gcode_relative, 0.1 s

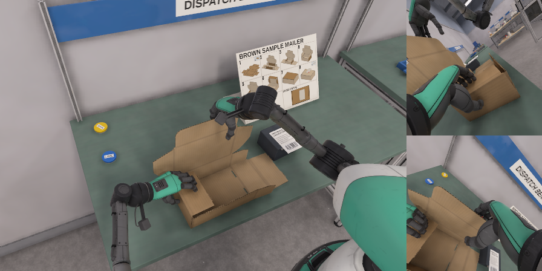R 526 -61 1168, 7 -1 -100, 100 -5 7, 55, tips 15 12 125, 21 82 125, 4 81 126, -13 82 121, -27 84 109. L 496 80 951, -5 -54 -84, 8 84 -54, 55, tips 15 -14 124, 21 -84 126, 4 -85 125, -13 -80 121, -27 -82 109. Base. Camera 53 371 1834, 53 -41 -74, -55 -83 7

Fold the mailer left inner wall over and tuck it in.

T1 G91 G1 X0.0 Y0.0 Z0.0 A0.0 B0.0 C0.0 S54.7
T2 G91 G1 X0.0 Y-0.3 Z-1.5 A1.7 B-0.1 C0.0 S37.3
T2 M100 (index) 0.0 1.6 0.0
T2 M100 (middle) 0.0 1.1 0.1
T2 M100 (ring) 0.0 1.6 0.0
T2 M100 (little) 0.0 1.4 0.0
